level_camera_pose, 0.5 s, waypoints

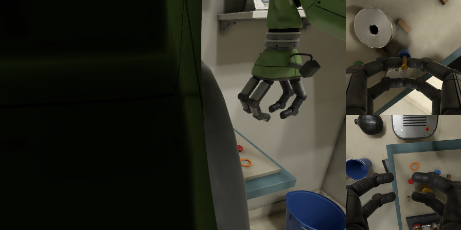R 209 199 423, 0 100 0, -97 0 -24, 26, tips 19 -21 131, 18 21 131, -18 21 130, -18 -21 130. L -63 292 367, 0 100 0, 86 0 -51, 4, tips 19 11 129, 18 -9 129, -18 -6 128, -18 6 128. Base. Camera 336, -1 41 91, 100 3 0
R552550356500600500403500476026t500500500i500500500m500500500r500500500 L484573342500600500586500449004t500500500i500500500m500500500r500500500 B500500500

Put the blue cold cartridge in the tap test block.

Rt500499500i500501500 L484562347500600499582500443000t499494498i500509496m500507497r500493497
